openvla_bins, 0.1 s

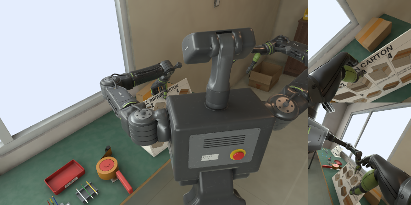R 429 -182 1077, -57 78 25, -81 -49 -32, 89, tips 15 -5 124, 21 99 126, 4 99 125, -13 99 122, -27 98 106. L 54 -33 1246, 24 85 47, 62 24 -74, 0, tips 15 -40 124, 22 -53 126, 4 -53 125, -12 -54 120, -28 -56 109. Base. Camera 942, -6 -81 -58

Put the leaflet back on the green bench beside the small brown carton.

128 128 128 128 128 128 236 128 128 128 128 128 128 128 128 128 128 128 128 128 128 128 128 128 128 128 128 128 0 128 128 128 128 128 128 128 128 128 128 128 128 128 128 128 128 128 128
